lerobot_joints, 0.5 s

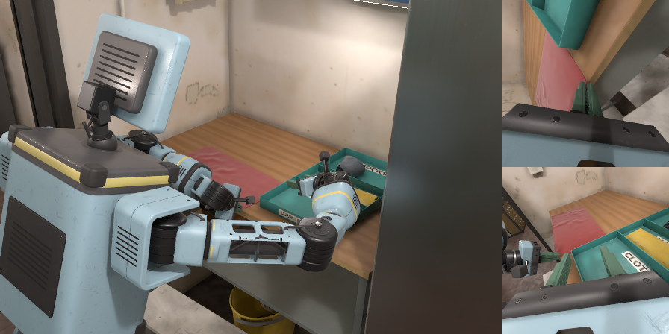R joints 97 45 -81 73 -35 47 -74, 644 -170 143, 30 88 -36, 95 -32 0, 55. L joints 99 6 -102 92 -149 95 21, 555 6 11, 72 24 -65, -62 -21 -76, 3. Torso joints 456. Base. Camera -540 -1016 969, 66 58 -47, 66 -75 0
{"right_j1.pos": 97.3, "right_j2.pos": 45.2, "right_j3.pos": -81.0, "right_j4.pos": 73.0, "right_j5.pos": -35.2, "right_j6.pos": 46.6, "right_j7.pos": -73.5, "right_grip.pos": 50, "left_j1.pos": 98.6, "left_j2.pos": 5.6, "left_j3.pos": -101.7, "left_j4.pos": 92.2, "left_j5.pos": -149.1, "left_j6.pos": 95.0, "left_j7.pos": 20.7, "left_grip.pos": 3, "t1.pos": 455.7, "forward.pos": 0.0, "left.pos": 0.0, "turn_left.pos": 0.0}

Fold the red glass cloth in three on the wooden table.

{"right_j1.pos": 97.3, "right_j2.pos": 45.3, "right_j3.pos": -81.0, "right_j4.pos": 73.0, "right_j5.pos": -35.2, "right_j6.pos": 46.5, "right_j7.pos": -73.5, "right_grip.pos": 50, "left_j1.pos": 101.1, "left_j2.pos": 5.0, "left_j3.pos": -104.8, "left_j4.pos": 92.3, "left_j5.pos": -147.5, "left_j6.pos": 93.8, "left_j7.pos": 23.3, "left_grip.pos": 4, "t1.pos": 455.5, "forward.pos": 0.0, "left.pos": 0.0, "turn_left.pos": 0.0}
